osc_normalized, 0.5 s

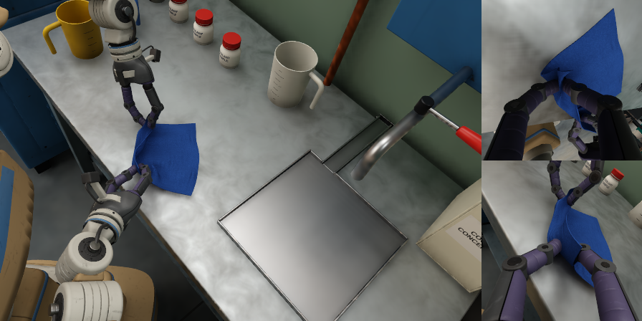R 246 275 831, 9 92 -39, 91 8 41, 0, tips 0 -7 146, 0 7 148. L 245 398 833, 25 -37 -89, 87 -32 38, 0, tips 0 7 146, 0 -8 147. Camera 402 -98 1490, 7 54 -84, 99 5 12

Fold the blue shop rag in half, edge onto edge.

[-0.029, 0.003, -0.035, 0.011, 0.013, 0.013, 1.00, 0.000, 0.000, 0.000, 0.000, 0.000, 0.000, -0.034, 0.004, -0.038, -0.023, -0.050, -0.009, 1.00, 0.000, 0.000, 0.000, 0.000, 0.000, 0.000]
